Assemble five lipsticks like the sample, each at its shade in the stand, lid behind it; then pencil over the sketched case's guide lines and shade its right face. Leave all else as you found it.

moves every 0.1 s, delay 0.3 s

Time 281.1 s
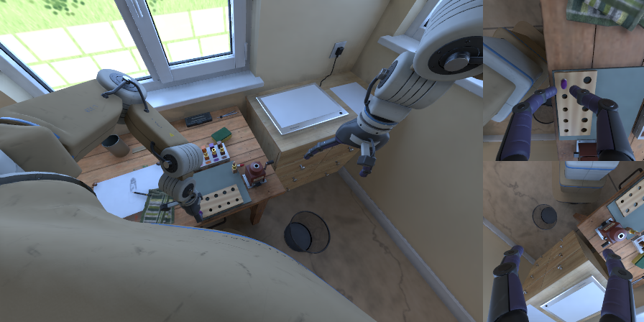C557 R563592307500600500408500539126t500426646i500574647e597512268 L459650293500600500465500594019t500518646i500482647e429556331

L501507498
L500507498
L500504499
hold
hold
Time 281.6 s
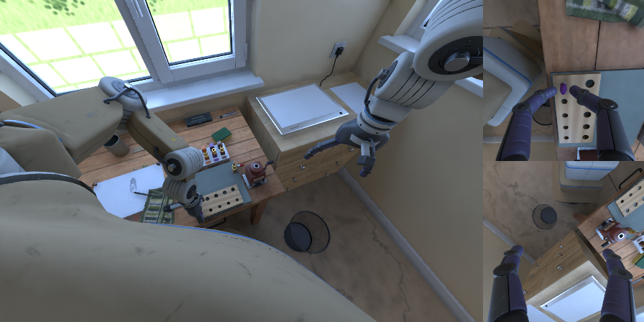C558 R566594306500600500408500538126t500426646i500574647e600514268 L462658291500600500464500593019t500518646i500482647e430562327

hold
Lt500495500i500506500
hold
Lt500495500i500506500
Lt500495500i500506499
Lt500499500i500503499
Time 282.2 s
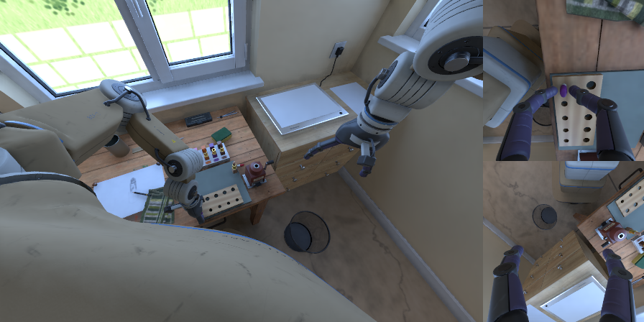C558 R566594306500600500408500538126t500426646i500574647e600514268 L462659291500600500464500593017t500517646i500483647e430563327

Lt500496498i500508497
L499499498t500495497i500510496
Lt500493497
hold
hold
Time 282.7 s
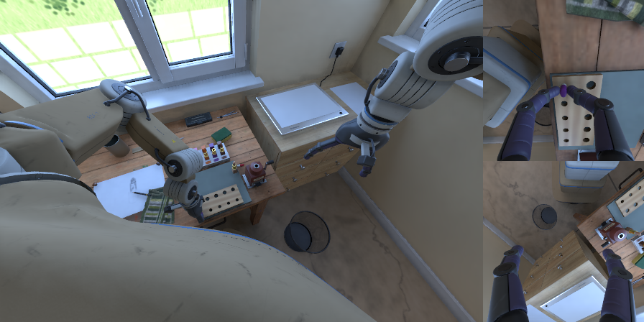C558 R566594306500600500408500538126t500426646i500574647e600514268 L462659291500600500464500593008t500513646i500488647e430563327

L501489499t500494498
L501479500
L501477500
L501479501
L503479508
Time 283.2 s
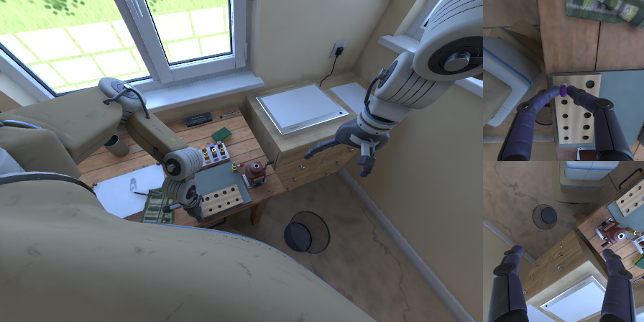C558 R566594306500600500408500538126t500426646i500574647e600514268 L462656291500600500464500593007t500512646i500488647e430562327

L505482516e497477506
L506487525
L507491531
L509492534
L509492532
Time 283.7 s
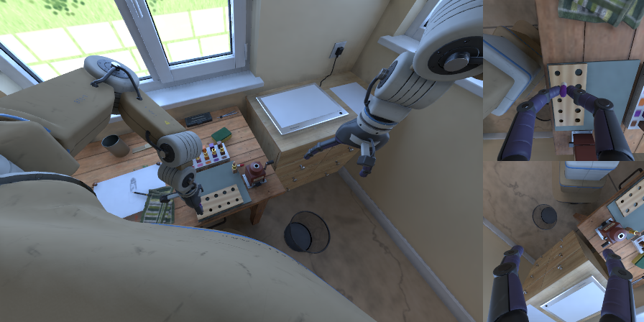C557 R563592307500600500408500539126t500426646i500574647e597512269 L460644299500600500465500594007t500512646i500488647e428550333

L508492533
L506492533
L507492532
L507493533
L507494533e506491502
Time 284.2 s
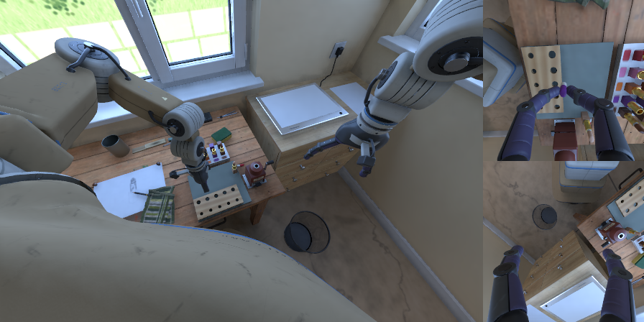C558 R566594306500600500408500538126t500426646i500574647e600514268 L467642315500600500464500593007t500512646i500488647e425545331

L507495533
L508496533
L508496533
L506496533
L503496534
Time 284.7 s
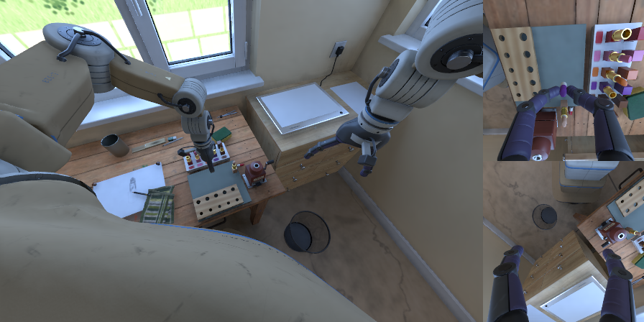C558 R566593306500600500408500538126t500426646i500574647e600514267 L471639334500600499464501593007t500512646i500488647e426539331

L497498533
L493501531
L491504527
L491505522
L494503512
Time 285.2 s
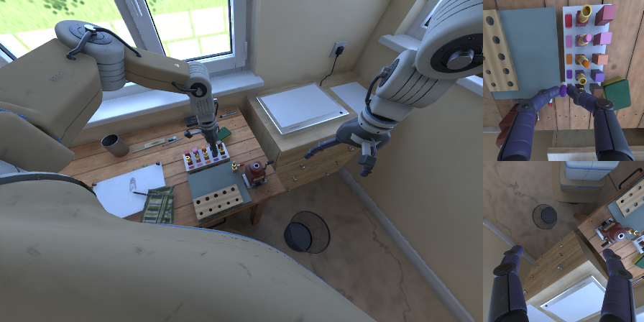C558 R565593306500600500408500538126t500426646i500574647e600514267 L472638352500600499464501593007t500512646i500488647e431539332

L498501503
L500500498
L501501498
L501501498
L501501498
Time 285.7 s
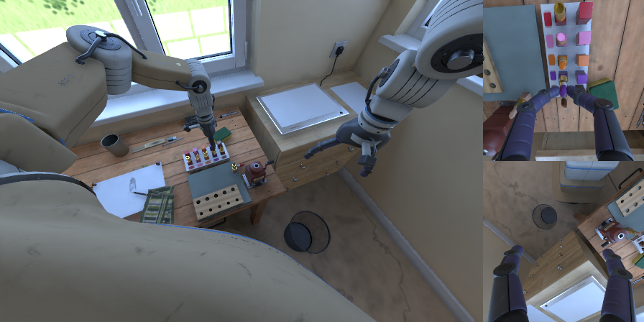C559 R565593306500600500408500538126t500426646i500574647e600514267 L469641361500600500464500593007t500512646i500488647e434541332

hold
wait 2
Lt500491497i500513495
L500499498t500491496i500514494
L501500499499500500500
hold
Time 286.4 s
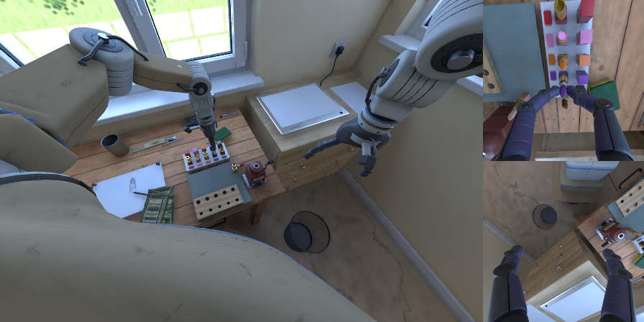C559 R565593306500600500408500538126t500426646i500574647e600514267 L470642361500600500464500593007t500512646i500488647e434542332

L501500499
L501501498500500500500
L500501498
L500501499
L500501499
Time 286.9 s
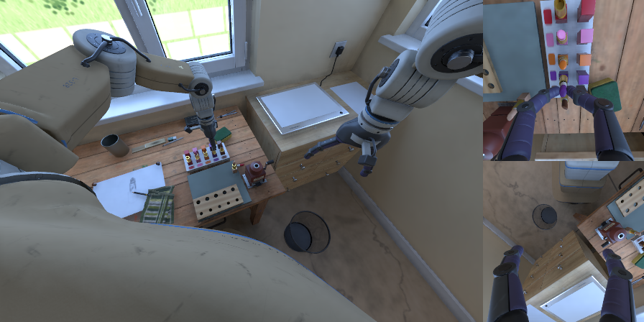C559 R565593306500600500408500538126t500426646i500574647e600514267 L470643361500600499464501593007t500511646i500488647e435542332

L500502498
L500502498
L500501499
L500501499
L500501498
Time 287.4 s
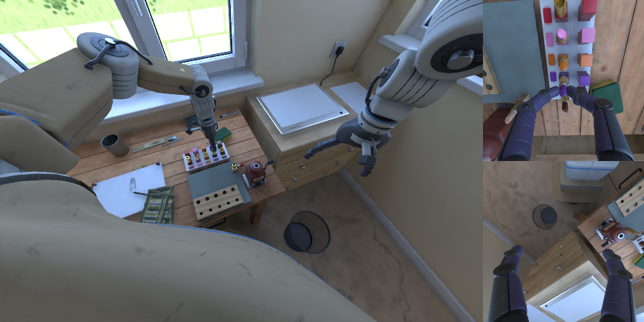C559 R565593306500600500408500538126t500426646i500574647e600514267 L470645361500600499464501593007t500511646i500488647e436543332

L500501498
L500501498
L500502498
L500503498
L500498498
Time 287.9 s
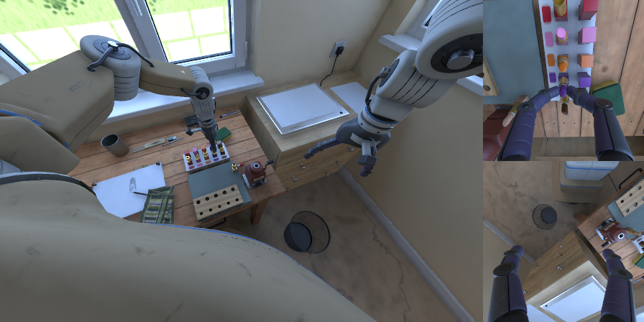C559 R565593306500600500408500538126t500426646i500574647e600514267 L470646361500600499464501593007t500511646i500488647e436544332

hold
hold
hold
hold
hold
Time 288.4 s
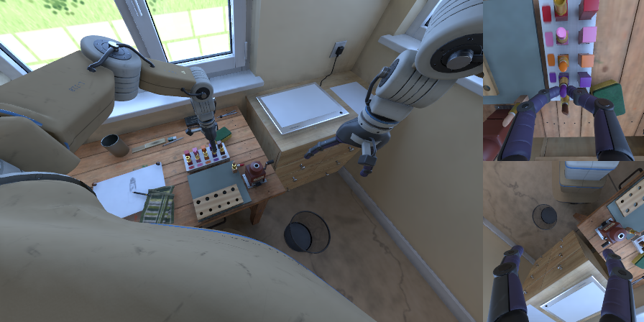C558 R566593306500600500408500538126t500426646i500574647e600514267 L470646361500600499464501593007t500512645i500489646e436545332

Lt500494498i500509497
Lt500499499i500502499
Lt500502500i500499500
Lt500504500i500497500
Lt500506500i500493500
Lt500506500i500493500
Lt500503500i500495500
Li500498500
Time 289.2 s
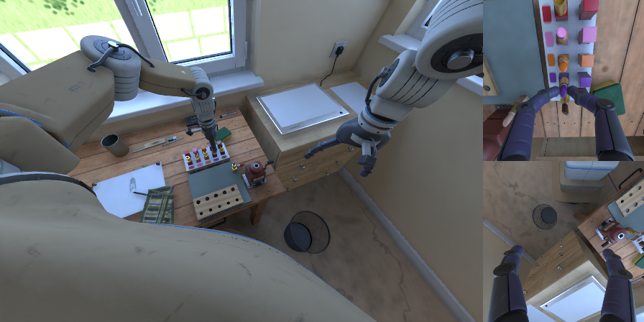C558 R565593306500600500408500538126t500426646i500574647e600514267 L470646361500600499464501593010t500514646i500487647e436545332

hold
hold
L499490499
L499481499
L500476498
L501477497500499500500
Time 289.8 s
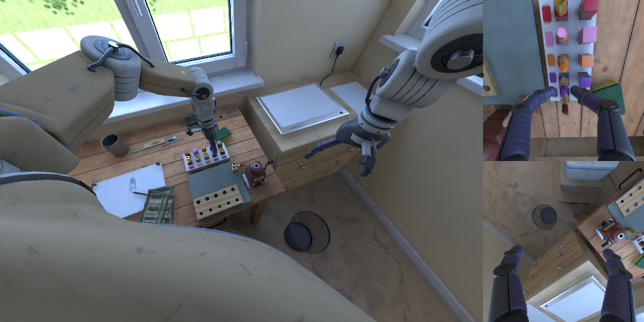C559 R565593306500600500408500538126t500426646i500574647e600514267 L470646361500600499464501593022t500519646i500481647e436545332

L501481497500493500500
L502487498501486501500
L503490498501482501500
L505490498500482500500
L505491497500483500500
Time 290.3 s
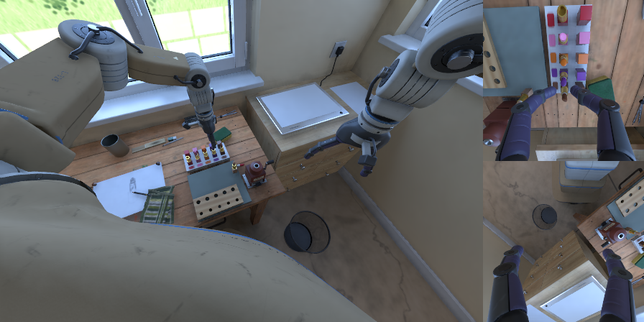C558 R565593306500600500408500538126t500426646i500574647e600514267 L470636361501600499460501592022t500519646i500481647e432538332

L507493496500482500500i500502499
L508495495500482500500i500501500
L508496495500483500500
L509496496500483500500
L509497496500482500500
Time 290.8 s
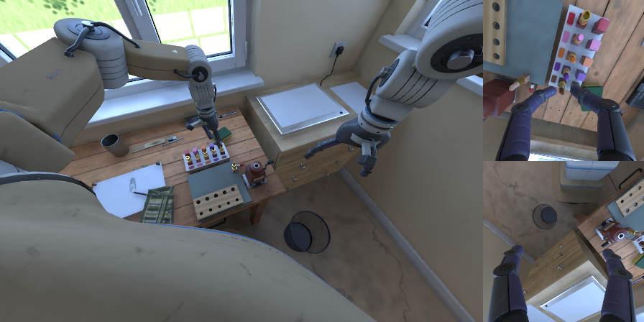C559 R565593306500600500408500538126t500426646i500574647e600514267 L472632360500600500432500573022t500519646i500481647e433538332

L509497496500482500500
L509498496500482500500e512498500
L509498495500483500500
L508497495500482500500
L508499495500483500500e509501500
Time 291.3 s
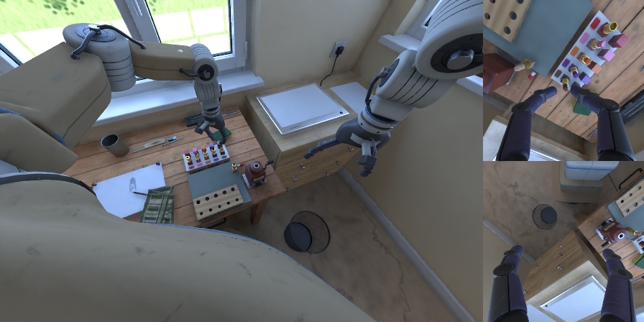C559 R565593306500600500408500538126t500426646i500574647e600514267 L477631359500600500412500547021t500519646i500482647e436539332

L509499496500483500500
L508498496500482500500
L508497496500482500500e510500500
L508498496500483500500
L509498497500482500500e512497499
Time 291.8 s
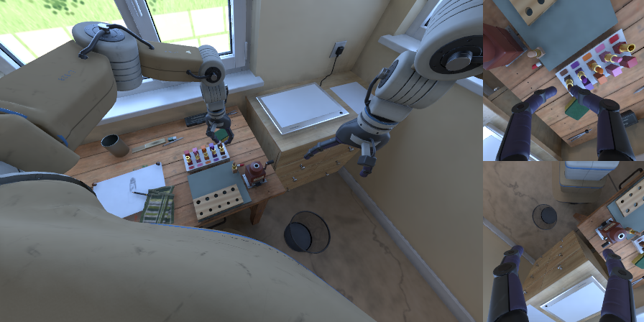C558 R565594306500600500408500538126t500426646i500574647e600514267 L482631357500600500401500516021t500519646i500482647e440539332

L509499496500482500500
L509498495500483500500
L509498495500483500500e510501499
Re499499502 L509499495501482500500
L508498496501482500500
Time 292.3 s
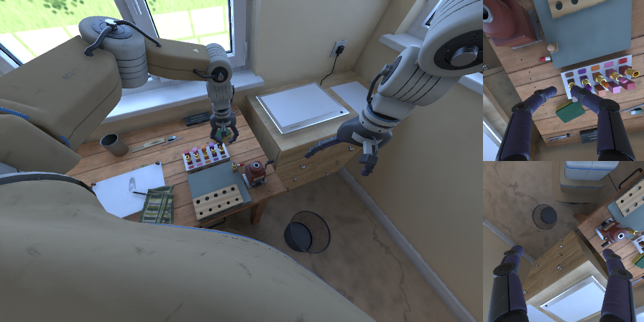C559 R565592306500600500408500538126t500426646i500574647e600513267 L486630356500600500402500482021t500519646i500482647e444537332

L509498496500483500500i500502499
L508500494500483500500i500501500e511503498
L508498495500482500500
L509498495500482499500i500499500e510499499
L508500495500483500500
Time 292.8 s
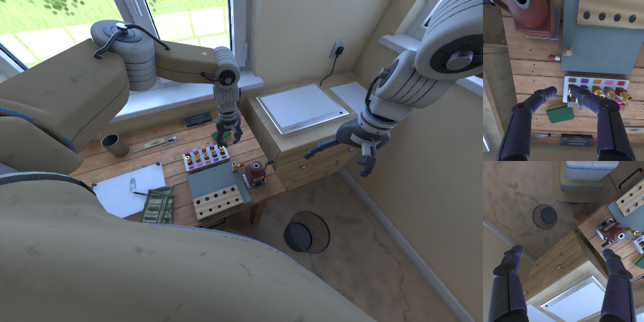C558 R565594306500600500408500538126t500426646i500574647e600514267 L491631354500600500413500451021t500519646i500482647e448539331

L508498495500483500500
L507498495501482500500
L507499494501482500500e509499498
L507500494500482500500
L508500494500483500500t500497499i500505498
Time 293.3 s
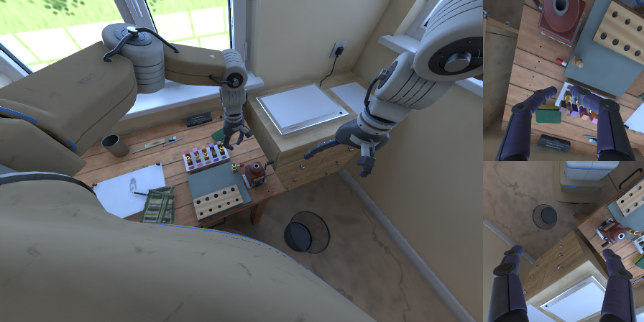C559 R565594306500600500408500538126t500426646i500574647e600514267 L496631352500600500433500426021t500519646i500482646e452540331

L507502494500483500500t500501500i500499500
L506503495500483500500t500498499i500504499
L505504495500482500500t500496499i500506499
L503505496500482500500
L502506498501483499500
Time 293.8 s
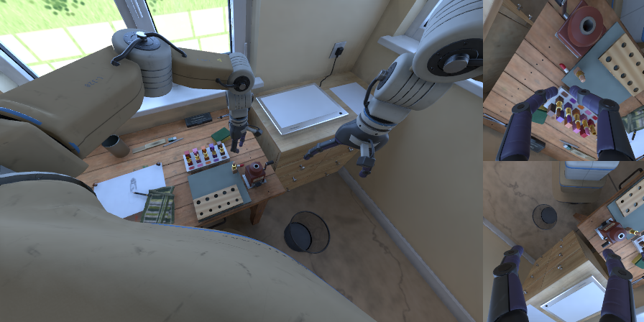C558 R565595306500600500408500538126t500426646i500574647e600514267 L500633350500600500461500408017t500518645i500484645e455541330

L500507499501483500500t500503502i500495502
L499507499500484500500
L500503498500490500500
L499500498
hold
